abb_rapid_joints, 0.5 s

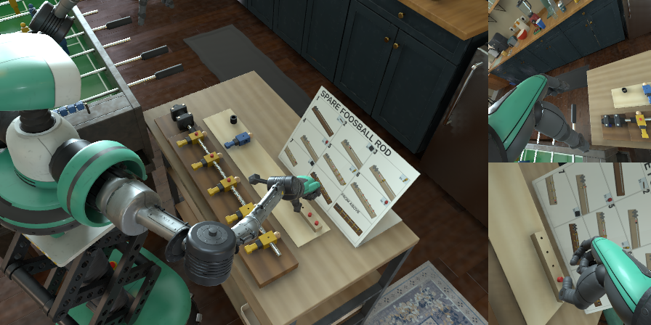R joints 41 99 -55 107 67 -31 13, 465 -510 859, 4 -25 -97, 99 15 1, 12, tips 17 28 106, 17 66 107, 7 43 74, -10 40 66, -22 39 59. L joints 113 21 -53 86 65 -115 53, 509 64 1270, 0 0 -100, -100 0 0, 96, tips 15 12 123, 21 -106 124, 4 -106 125, -13 -107 122, -28 -104 102. Torso joints 233. Base. Camera -204 -790 1890, 51 39 -77, 60 -80 0
T_ROB_R: MoveAbsJ [40.6,99.1,-54.7,106.5,66.9,-31.4,13.2], vmax, fine, tool0;
T_ROB_R: g_MoveTo 11.8;
T_ROB_R: Set_thumb [17.2,28.0,106.5];
T_ROB_R: Set_index [17.3,66.3,107.5];
T_ROB_R: Set_middle [6.5,43.3,74.1];
T_ROB_R: Set_ring [-9.7,40.1,65.6];
T_ROB_R: Set_little [-21.6,38.7,59.3];
T_ROB_L: MoveAbsJ [112.9,21.2,-53.3,86.1,65.2,-114.7,52.8], vmax, fine, tool0;
T_ROB_L: g_MoveTo 96.0;
T_ROB_L: Set_thumb [15.1,12.0,123.1];
T_ROB_L: Set_index [21.1,-105.7,124.2];
T_ROB_L: Set_middle [4.0,-106.2,125.3];
T_ROB_L: Set_ring [-12.5,-106.9,121.5];
T_ROB_L: Set_little [-28.1,-104.4,102.2];
Set_torso [232.7];
Set_base [0.0,0.0,0.0];

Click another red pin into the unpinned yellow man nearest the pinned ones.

T_ROB_R: MoveAbsJ [39.7,95.7,-54.3,98.4,71.7,-30.4,5.8], vmax, fine, tool0;
T_ROB_R: Set_thumb [17.2,27.8,106.5];
T_ROB_R: Set_index [17.1,66.3,107.5];
T_ROB_R: Set_middle [6.5,43.4,74.2];
T_ROB_R: Set_ring [-9.7,40.3,65.6];
T_ROB_R: Set_little [-21.2,38.6,59.2];
T_ROB_L: MoveAbsJ [112.9,21.1,-53.4,86.0,65.2,-114.7,52.8], vmax, fine, tool0;
